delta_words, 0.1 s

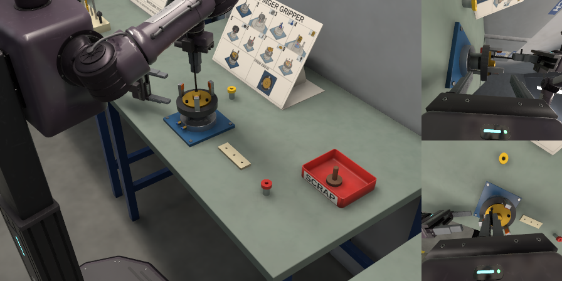R -81 778 1322, 0 100 -1, 88 0 -47, 4. L -185 857 1336, 89 0 -46, 0 -100 0, 86. Base. Camera 963, -3 63 78, 100 4 0

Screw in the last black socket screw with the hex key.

R left 1 up 6 ccw 12 close 4 L right 0 tipaway 0 B500500500
